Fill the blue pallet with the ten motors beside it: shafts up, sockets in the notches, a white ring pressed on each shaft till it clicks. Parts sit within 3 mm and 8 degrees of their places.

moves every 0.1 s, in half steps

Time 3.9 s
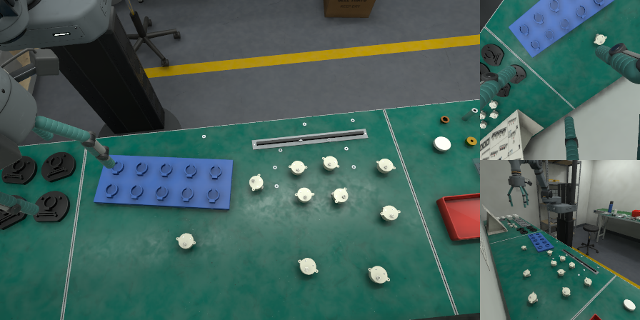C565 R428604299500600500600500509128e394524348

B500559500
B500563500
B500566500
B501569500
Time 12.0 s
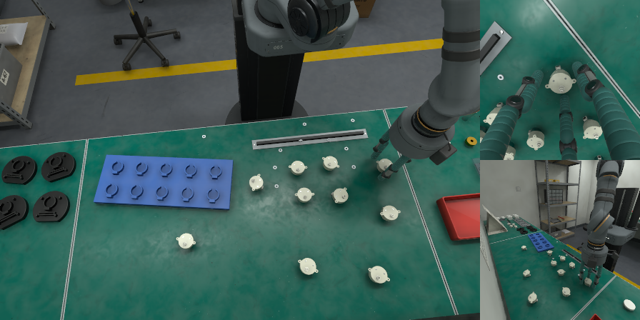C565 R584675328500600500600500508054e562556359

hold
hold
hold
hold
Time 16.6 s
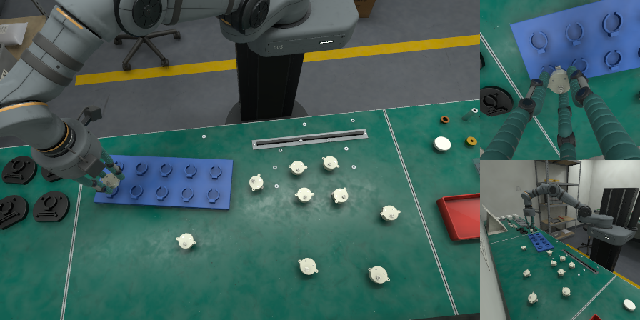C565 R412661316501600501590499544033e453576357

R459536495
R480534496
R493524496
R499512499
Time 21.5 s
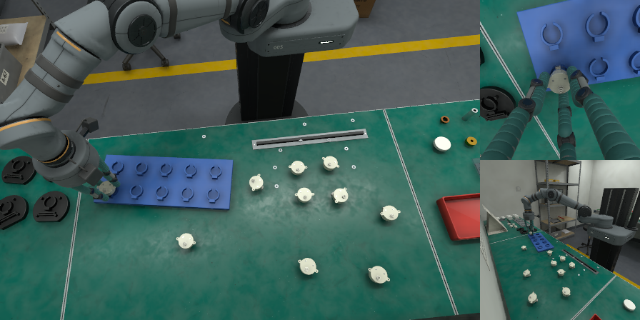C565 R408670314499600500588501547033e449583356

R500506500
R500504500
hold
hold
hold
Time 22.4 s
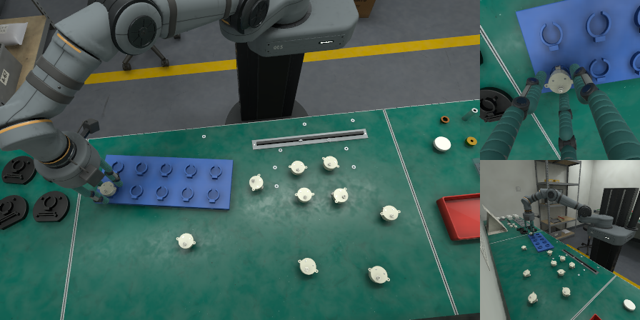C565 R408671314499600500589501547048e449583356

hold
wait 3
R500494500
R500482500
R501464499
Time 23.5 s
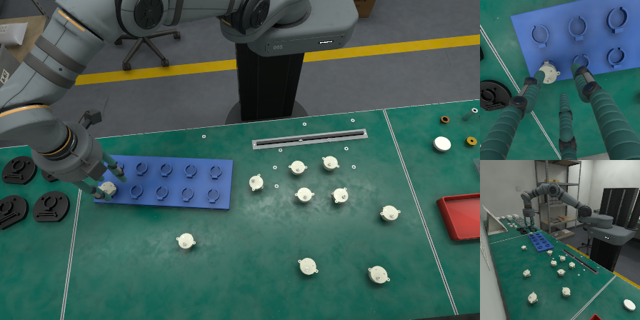C565 R416661313499600499588501547048e455574357

R601496491
R603502492501498499500
R603504492
R603504489501496499500
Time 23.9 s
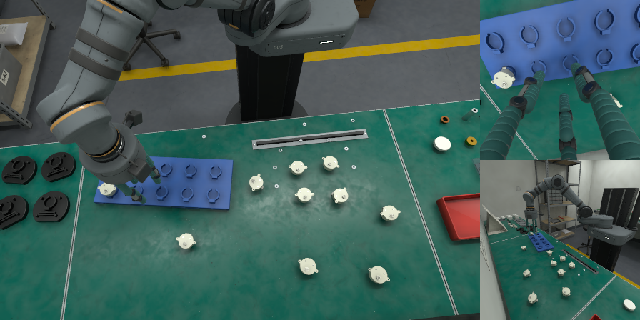C565 R438661312499600499588502548048e469563357

R601504491
R600500492501498499500
R601498491501496499500
R603498489
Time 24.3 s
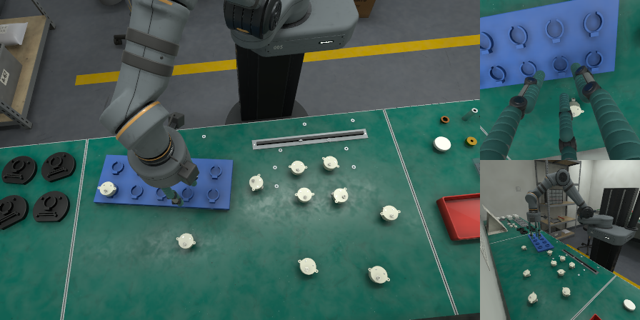C565 R460661310499600499587502550048e482557356

R604500491501496499500
R603502489501496499500
R601504488501496499500
R601504488
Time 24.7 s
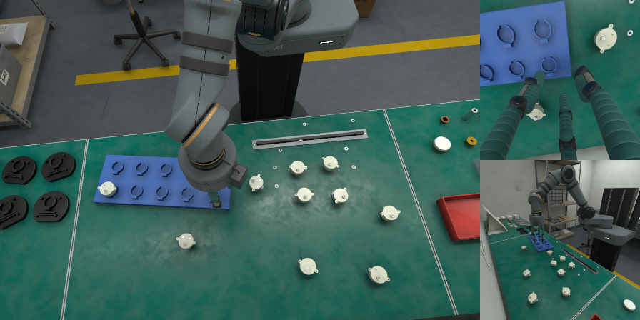C565 R482661307499600500585501552048e495554355

R601502488501496499500
R601500488
R604500488500496500500
R604500488499496499500
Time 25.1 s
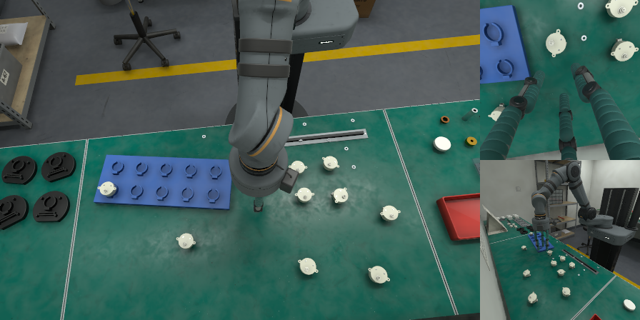C565 R504662305499600500584501554048e508554353

R603500489499496499500
R600500490501496499500
R600502490501496499500
R601502488
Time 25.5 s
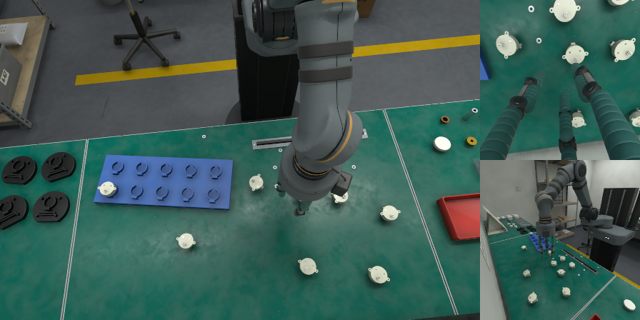C565 R523662303499600500582500557048e521554351

R603502489499496499500
R601502491
R600500492
R601500491500498500500
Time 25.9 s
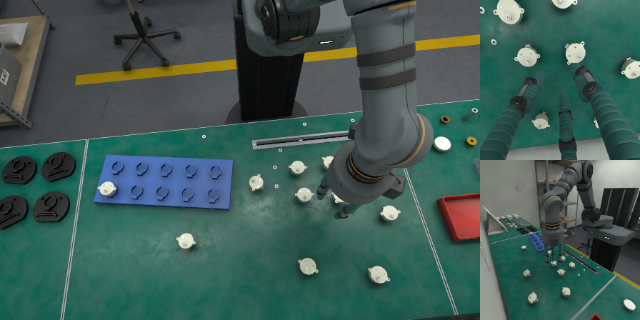C565 R548662301500600500581500558048e534557349

R603500489
R603502489499498499500
R600504490
R589516490
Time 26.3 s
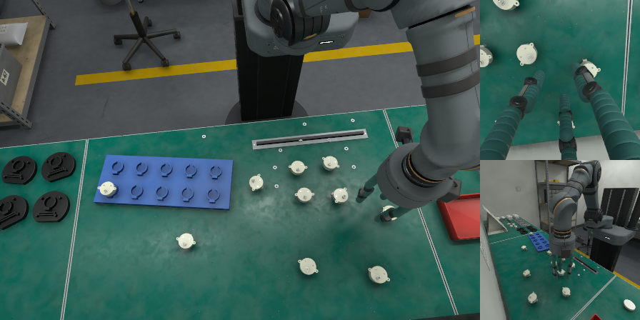C565 R569662299499600500581501559048e548561346

R573532493
R543548493
R517554496
R501544499
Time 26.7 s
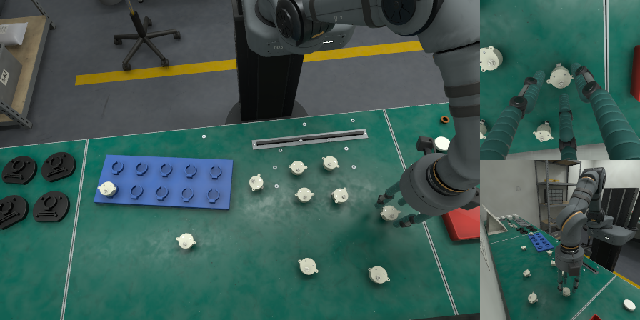C565 R580670298499600500581501559048e556568343

R499528501
hold
hold
R500500500
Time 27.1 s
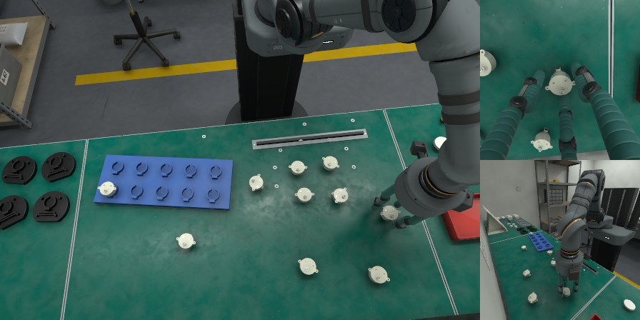C565 R580675298500600499581501559048e556569342

hold
R500500500
hold
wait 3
R501502496
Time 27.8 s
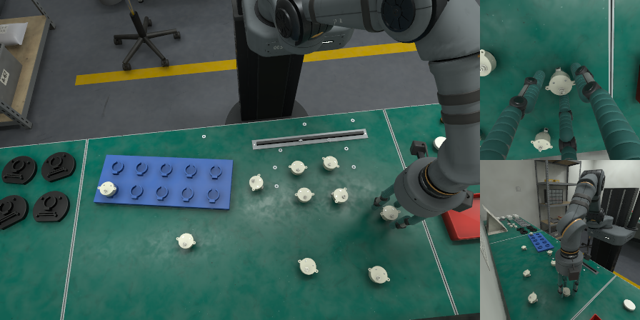C565 R580675298500600499581500559048e556569342

R501502493500500500479
hold
hold
hold
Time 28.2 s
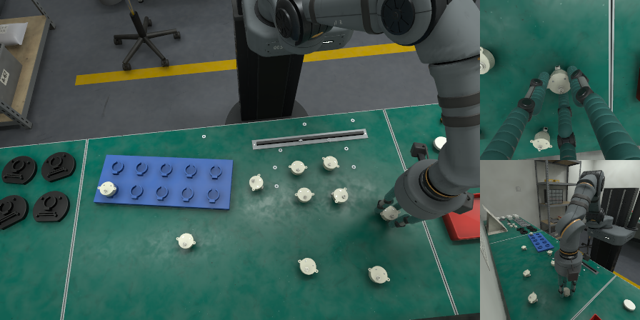C565 R580675297500600499581500559034e556570341

hold
hold
R500500500500500500493
R500500500500500500504
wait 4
R501492499
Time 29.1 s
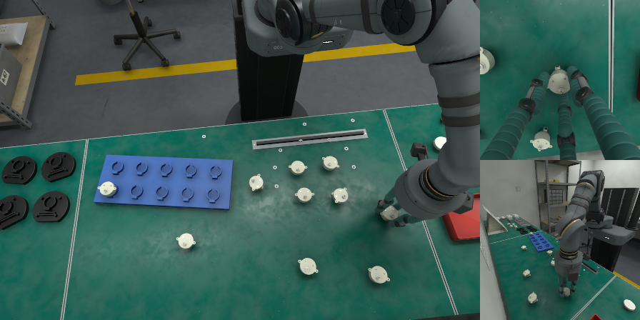C565 R580675297500600499581500559033e556570341

R501482499
R501464499
R497448500
R480440504
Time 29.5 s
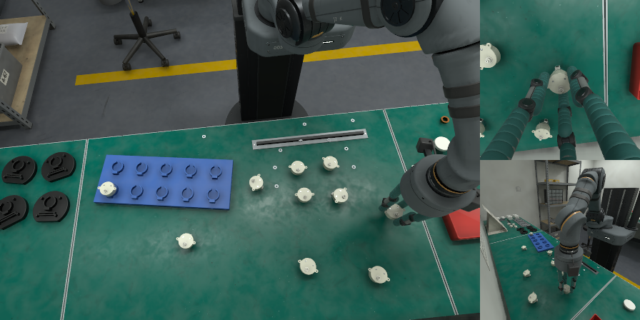C565 R580668297500600499581500559033e555567343

R459442504
R430464507
R407488511503502500500
R400500513503504500500
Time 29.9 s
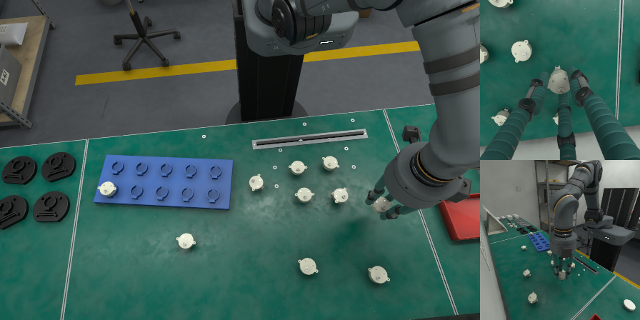C565 R567660298500600499581500559033e545560347

R399498512501504501500e433482510
R400498513501504501500
R399500512501504501500
R400500510500504500500
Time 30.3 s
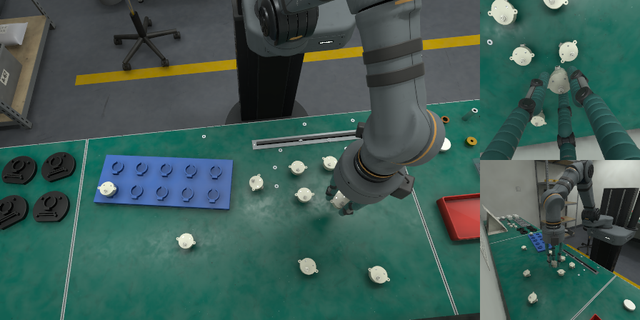C565 R545660301500600500583500556033e531556350

R402498512501504501500
R402498512501504501500
R403500513501506501500
R404500512
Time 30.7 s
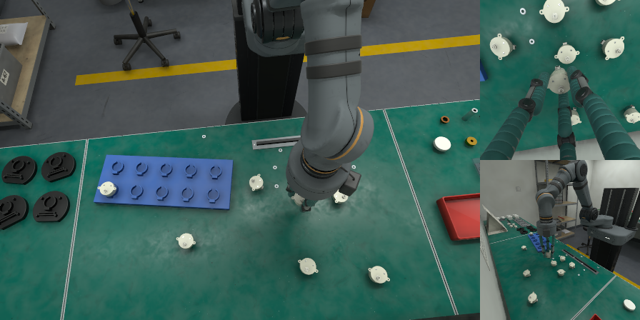C565 R524660303500600500584500554033e519554352

R404500512500504500500
R404502512500506500500
R403500507
R403500507500504503500
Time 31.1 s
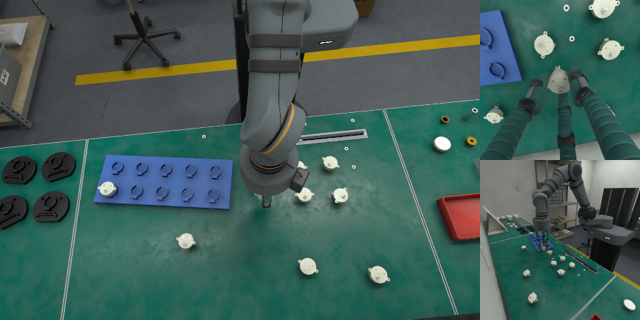C565 R506660305501600500586500551033e507553354

R401500509500506503500
R403502510500506500500
R401502509500504500500
R399502509499504501500
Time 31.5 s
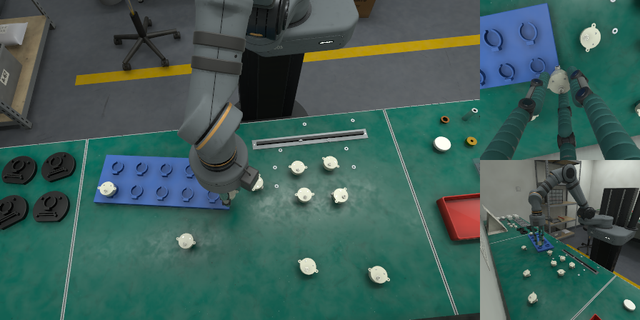C565 R482660307500600500588500548033e495555355

R397500511499504501500
R399498512500504500500
R400500510501504501500
R400500510
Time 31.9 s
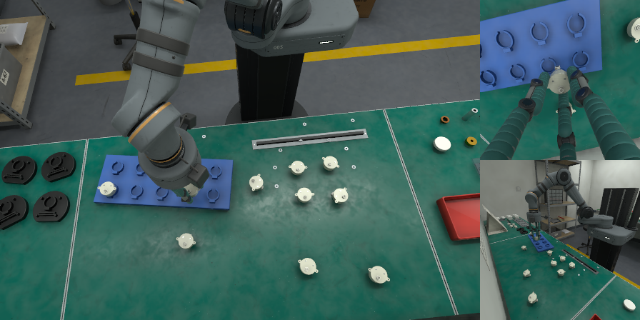C565 R460660309500600500589500545033e482558356

R400498510499502501500
R400498510
R403500510499502501500
R407502509
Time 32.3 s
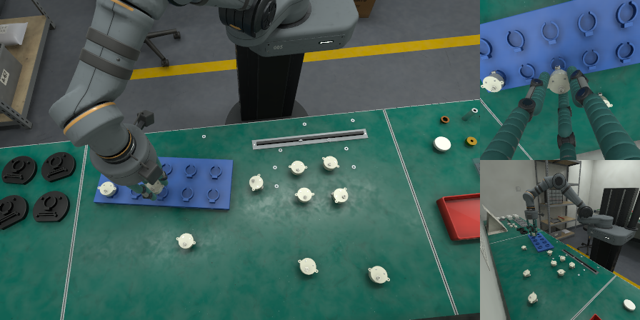C565 R442660311500600500590500544033e469563356

R413504508
R435522507
R462538504
R484536500
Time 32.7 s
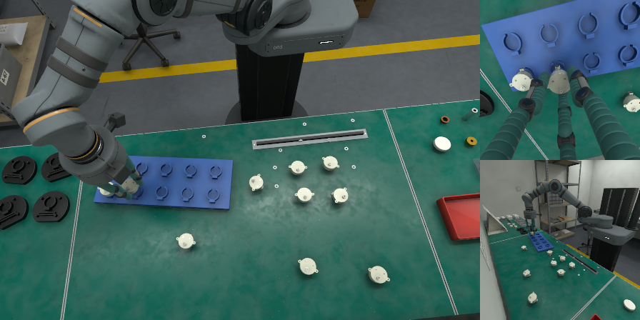C565 R425664313500600500590500544033e460571356

R497524500
R501510501
hold
R501500499
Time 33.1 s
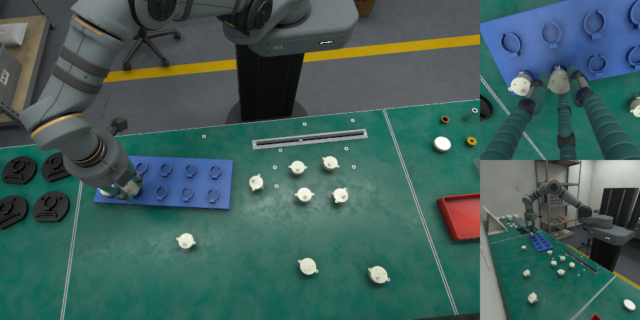C565 R424668313499600500590501544033e459571356

hold
hold
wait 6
R499502501
R500506503
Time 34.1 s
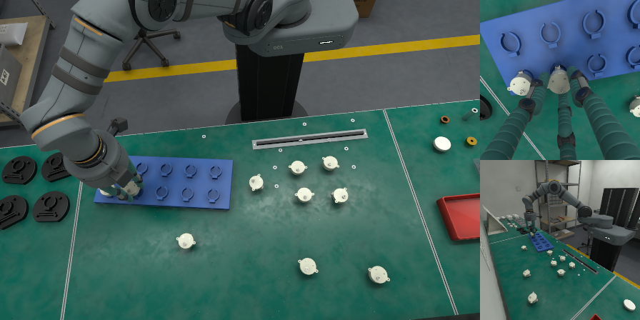C565 R424668313499600500590501544033e459571355

R500506503
R501506501
hold
hold
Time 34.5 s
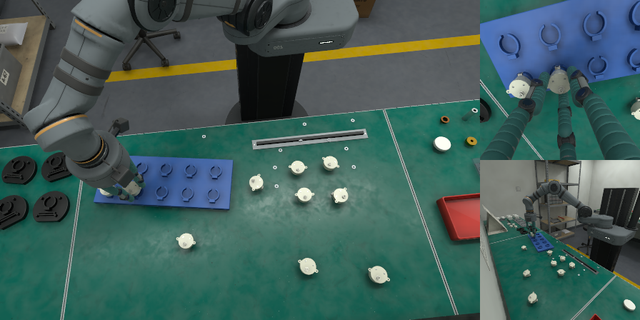C565 R425669313499600500590501544033e459572355

hold
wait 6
R500502500
R500504500
R500506500
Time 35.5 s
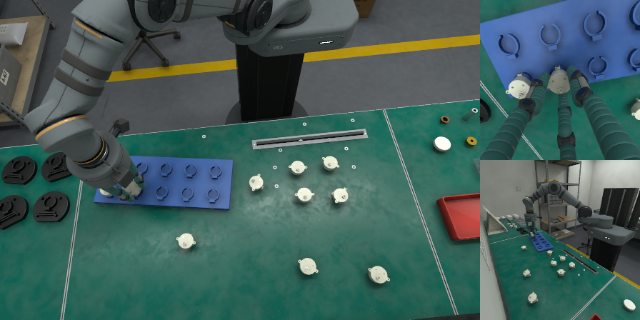C565 R425669313499600500590501544033e459572355

R500508500
R500508500
R500506500
hold
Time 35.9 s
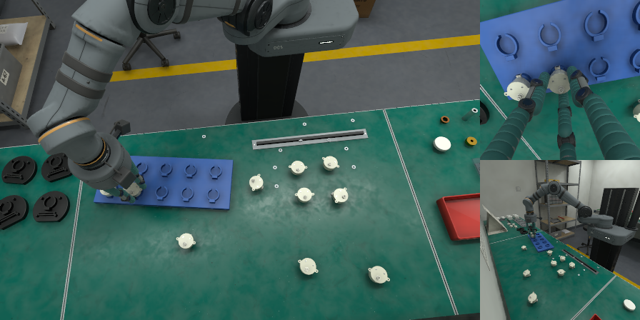C565 R425671313499600500590501544033e459572355

hold
hold
R500500500501500499515
R500502500
hold
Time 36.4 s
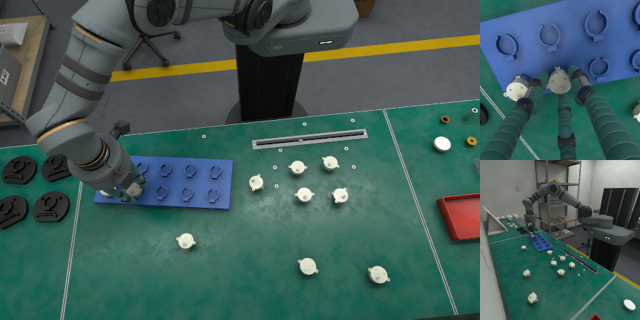C565 R425671313500600500590500544040e459573355

hold
hold
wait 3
R500492500
R500482500
